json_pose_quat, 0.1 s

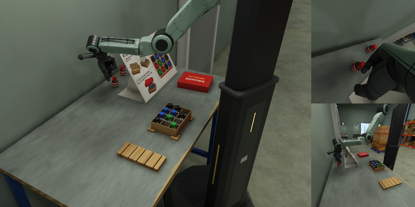R 554 354 108, -17 -12 -98, 79 -60 -7, 20, tips 20 29 148, 20 84 150, 8 53 89, -13 49 79. Base. Camera -738 887 842, 69 -46 -56, -55 -83 -1
{"arm": {"position": [0.554, 0.354, 0.108], "rotation": [0.014, 0.890, 0.444, -0.103], "gripper": 0.020, "thumb": [0.020, 0.029, 0.148], "index": [0.020, 0.084, 0.150], "middle": [0.008, 0.053, 0.089], "ring": [-0.013, 0.049, 0.079]}, "base": [0.000, 0.000, 0.000]}

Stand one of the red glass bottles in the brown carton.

{"arm": {"position": [0.587, 0.322, 0.099], "rotation": [0.013, 0.910, 0.399, -0.112], "gripper": 0.019, "thumb": [0.019, 0.029, 0.148], "index": [0.020, 0.084, 0.149]}}
